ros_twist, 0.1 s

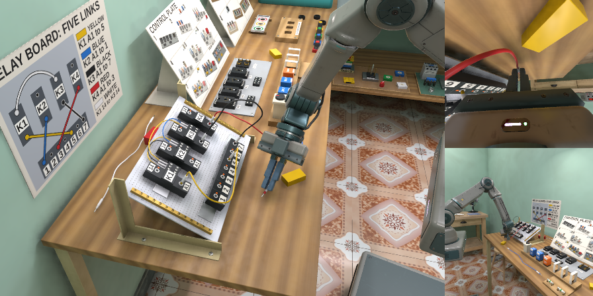R 516 191 36, 6 70 -71, -100 4 -5, 5. Base. Camera 298 831 708, 36 -68 -64, -88 -47 -1

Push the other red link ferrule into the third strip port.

twist: {linear: {x: 0.015, y: 0.030, z: 0.114}, angular: {x: -0.66, y: -0.85, z: -0.02}}
gripper: {position: 0.000}
cmd_vel: {linear: {x: 0.000, y: 0.000}, angular: {z: 0.00}}
